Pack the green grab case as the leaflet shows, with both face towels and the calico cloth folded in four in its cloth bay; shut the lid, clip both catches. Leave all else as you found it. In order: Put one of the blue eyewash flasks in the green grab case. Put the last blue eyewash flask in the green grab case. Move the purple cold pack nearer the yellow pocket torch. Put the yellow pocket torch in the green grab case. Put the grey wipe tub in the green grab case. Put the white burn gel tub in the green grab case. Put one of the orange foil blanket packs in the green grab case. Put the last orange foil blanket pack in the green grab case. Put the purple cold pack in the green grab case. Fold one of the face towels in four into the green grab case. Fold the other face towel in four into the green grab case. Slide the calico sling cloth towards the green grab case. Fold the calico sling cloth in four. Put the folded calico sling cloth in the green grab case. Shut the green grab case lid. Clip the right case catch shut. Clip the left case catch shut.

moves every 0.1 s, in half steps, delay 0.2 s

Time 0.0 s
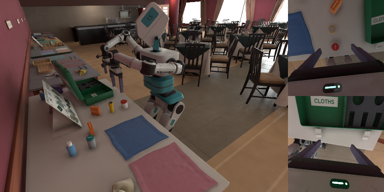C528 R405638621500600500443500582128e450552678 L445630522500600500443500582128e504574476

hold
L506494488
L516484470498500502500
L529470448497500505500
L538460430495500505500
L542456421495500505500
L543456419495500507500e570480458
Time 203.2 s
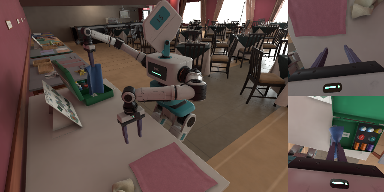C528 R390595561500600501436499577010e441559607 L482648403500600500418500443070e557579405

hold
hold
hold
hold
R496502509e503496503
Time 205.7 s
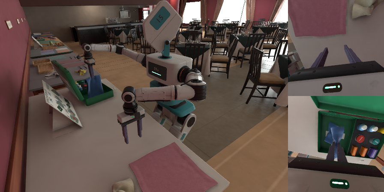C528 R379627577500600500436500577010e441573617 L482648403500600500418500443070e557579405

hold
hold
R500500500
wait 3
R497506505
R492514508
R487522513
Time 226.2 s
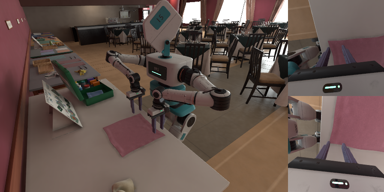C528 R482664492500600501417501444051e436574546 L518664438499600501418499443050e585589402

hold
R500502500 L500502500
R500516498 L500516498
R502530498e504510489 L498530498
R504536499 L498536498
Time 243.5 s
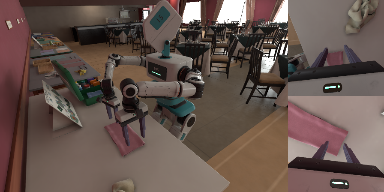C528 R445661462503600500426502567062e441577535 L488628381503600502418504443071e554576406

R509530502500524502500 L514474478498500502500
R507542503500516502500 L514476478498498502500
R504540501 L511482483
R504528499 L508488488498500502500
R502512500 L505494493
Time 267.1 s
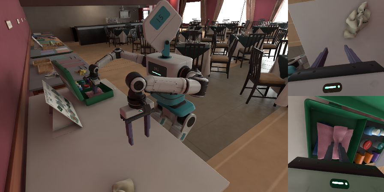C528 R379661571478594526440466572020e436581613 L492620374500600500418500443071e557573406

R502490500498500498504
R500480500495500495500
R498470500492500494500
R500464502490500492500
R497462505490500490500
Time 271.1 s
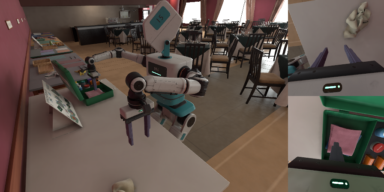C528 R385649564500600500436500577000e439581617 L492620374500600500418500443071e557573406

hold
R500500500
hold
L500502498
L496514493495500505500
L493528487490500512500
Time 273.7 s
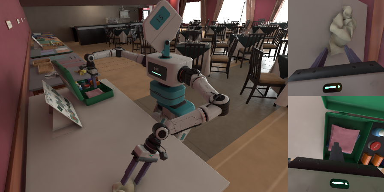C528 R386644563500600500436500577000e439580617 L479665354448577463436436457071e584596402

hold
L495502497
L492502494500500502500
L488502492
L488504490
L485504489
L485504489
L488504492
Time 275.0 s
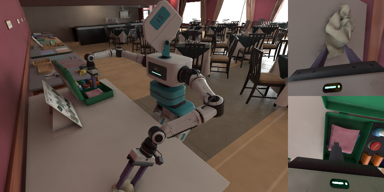C528 R386645563500600500436500577000e439580617 L475666350447577464437436456071e578597402

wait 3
L500502500
L500504500
L500504500
L500504500
hold
L500506500
hold
L503506503
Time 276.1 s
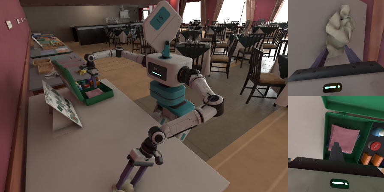C528 R386644563500600500436500577000e439580617 L474666350447576464437436457070e578597402

L506506507
R500500500 L511506514
L519506520500500500500
L525506527
L528506533
L531506536
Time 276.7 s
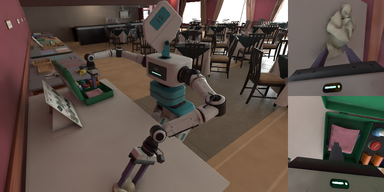C528 R386645564500600500436500577000e439580617 L477666353447576463437435457070e581597402

L533508538
L533508538
L533508538
L531508538
L533508538
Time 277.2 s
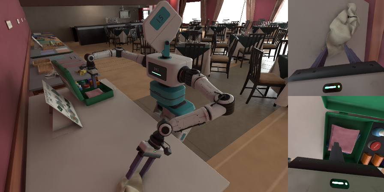C528 R386644564500600500436500577000e439580617 L484666362446576463438435457070e592596404

L533508538
L534508540
L532508540
L533508538
L533506538
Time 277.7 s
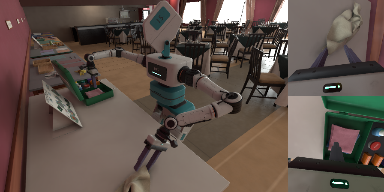C528 R386645564500600500436500577000e439580617 L493666372446576463438435457070e601596406

L533508538
L530508534
L525508531
L520506524
L517506519
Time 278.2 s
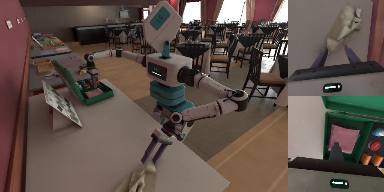C528 R386645564500600500436500577000e439580617 L501666382446576463438435457070e610596410

L511508512
hold
hold
hold
L502506502
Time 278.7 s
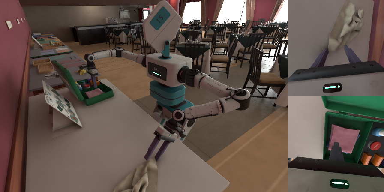C528 R386645563500600500436500577000e439580617 L504666386446576463438435457070e613595412

hold
L502504502
hold
L502504502500498500500
L505504503500494500500
L506504507502488500500
L506504509502484498500
L508504510500480498500
L509504514500476500500
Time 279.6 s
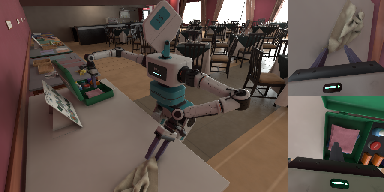C528 R386644563500600500436500577000e439580617 L505666387448576461440435454070e612596412

L511504514500472500500
L511504514500470500500
L512504516500472500500
L512504516502472500500
L512504516502470500500
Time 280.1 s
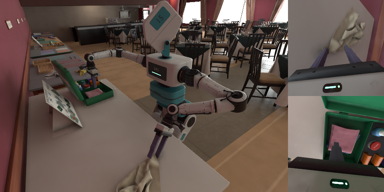C528 R386644563500600500436500577000e439580617 L507666390459576450452435441070e607597409

L512504516500470498500
L512504518500472498500
L512504518500472500500
L512506518500470500500
L512506518502470500500
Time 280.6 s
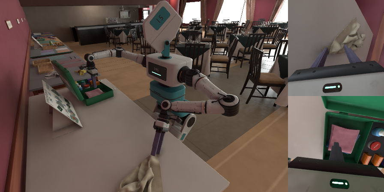C528 R386645563500600500436500577000e439580617 L510666394473576441469435430070e596599405

L514506517502472498500
L514506517500472498500
L514504517500472500500
L513504520502472500500
L513504520502470498500
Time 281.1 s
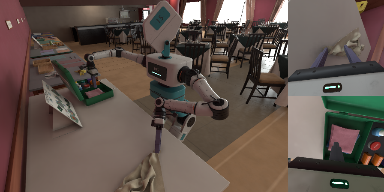C528 R386644563500600500436500577000e439580617 L514666398489576436489435425070e584603403

L513504520500470498500
L513504520500472500500
L515504519500472500500
L515506519502472498500
L513504520502470498500
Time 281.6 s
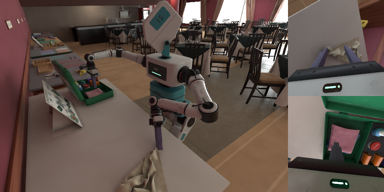C528 R386645563500600500436500577000e439580617 L517666403507576436509435424070e573606403

L510504518500472500500
L510504516500478500500
L509504514502482500500
L507504511502486500500
L504504507500492498500
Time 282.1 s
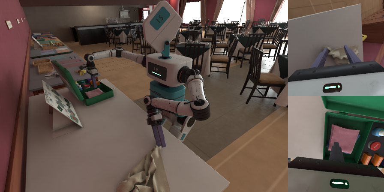C528 R386645563500600500436500577000e439580617 L520666408522576439528435429070e563602403

hold
hold
L502504500502500500500
hold
hold
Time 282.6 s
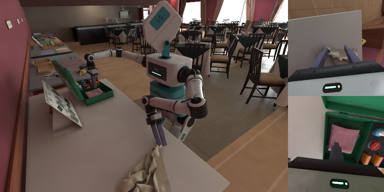C528 R386645563500600500436500577000e439580617 L521666409527576441532435431070e560600403

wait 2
L499504504
L492504510
L486504520
L479504527
L471502535
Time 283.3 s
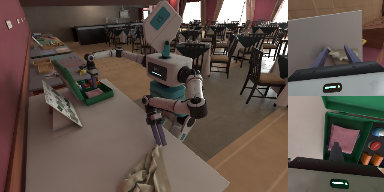C528 R386644563500600500436500577000e439580617 L521666410527576441532435431070e559600403

L465502543
L462502548
L462502550
L462502550
L462502550
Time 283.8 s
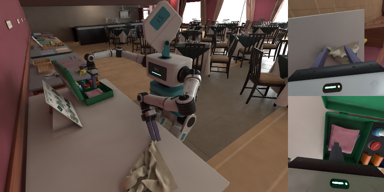C528 R386645563500600500436500577000e439580617 L513666420527576441532435431070e545598407

L462504550
L460504550
L460504550
L460504550
L462504550
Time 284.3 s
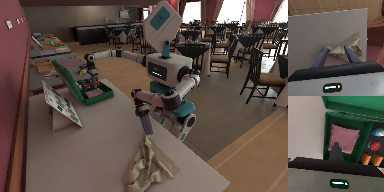C528 R386644563500600500436500577000e439580617 L503666433527576441532435431070e530597416

L462504550
L462504550
L460504552
L460504552
L460504550
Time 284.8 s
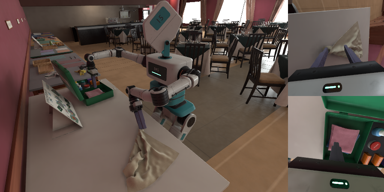C528 R386644563500600500436500577000e439580617 L493666447527576441532435431070e517597427

L462504550
L462504552
L463504547
L468504540
L476504532
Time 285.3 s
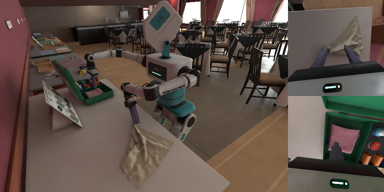C528 R386644563500600500436500577000e439580617 L482666460528576441532435431070e507597441

L483504524
L487504515
hold
hold
hold
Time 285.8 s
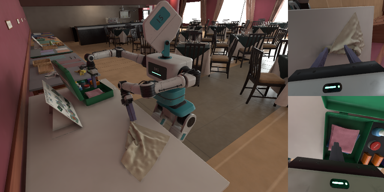C528 R386644563500600500436500577000e439580617 L477666468527576441532435431070e503598450

R507496494 L499498504502502502500e502480498
R513492487 L499492506505502503500e501470496
R520486479 L499486506507502503500e502472491
R527482473e499500496 L502482508511504502500e506472488
R532480468500498500500e499490494 L503474505513506501500e510458481
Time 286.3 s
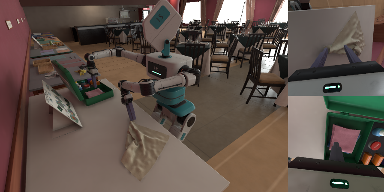C528 R387644562500600500436500577000e439579617 L476666468526577442532437430071e503594450

R538482467500494500510 L509474502515508503500e516454472
R544486457500484500507 L515474493517510502500e526446461
R550492450500476500509 L521476485518512500500e535446453
R552496447500470498500 L524478480518512500500e540452450
R550500448500468498512 L524478480518514500500e544454451
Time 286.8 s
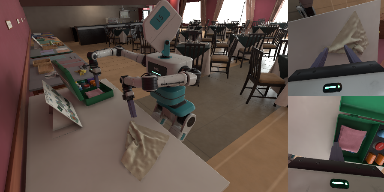C528 R396639553499600500431499573000e438577615 L478659469520585451528447420071e507583443

R548504450500466500500 L525478482518514500500e546466451
R548504450500466500506 L525478482518514500500e550480448
R548504450500464498500 L526478480518514500500
R546504451500464498504 L528480477518514500497
R546504451500466498500 L528482477516516500497
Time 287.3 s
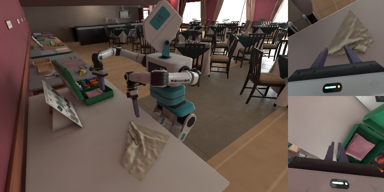C528 R410639539499600500413499549016e436574609 L485653464514592464517462409071e519573429

R548504450500466500504 L529484475515516501500
R549504452500466500500e492486463 L531486473514518499500
R548504450498466500504e493484461 L535490472512518499500
R548504450498466498500e493488459 L534494470510520500500
R548504450500466498504 L534496468510520500491
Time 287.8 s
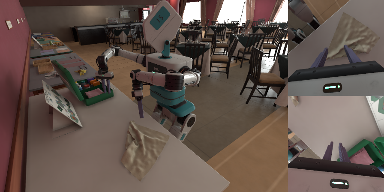C528 R423640525499600501401499517024e433572599 L493648457509597477502477403071e535572416

R546504451500464500500 L536498467510520500500
R546504451500464500504 L538498467508522500500
R549502452500466498500 L538498467508522500500
R549502452500466498504 L536498467508520500495
R546504451498466500500e502490446 L536498467508520500500
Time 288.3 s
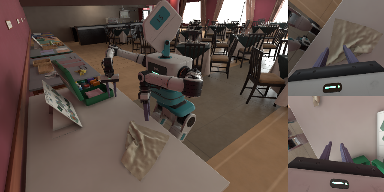C528 R436641511499600501401499483036e431569586 L503647448504599486483486402062e554575406

R546504451498466500504 L535496465508520500497
R548502450500466500500 L538496467508522500500
R548504450500466498504 L538498467508522500500
R546504451500466498500 L538498467508520500500
R545504453498466500500 L536498469508520500497
